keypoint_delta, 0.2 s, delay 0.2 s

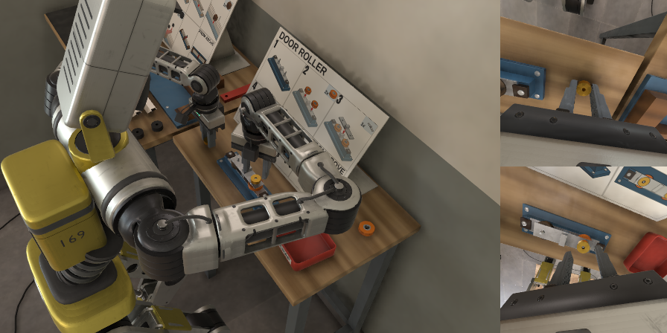R 26 875 777, 0 100 0, 90 0 -43, 40. L -103 946 953, 0 100 0, -54 0 84, 24. Base. Camera 970, 1 74 67, 100 -1 0

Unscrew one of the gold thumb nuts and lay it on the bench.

R500501502501500501499500499 L500500500503501496497501504
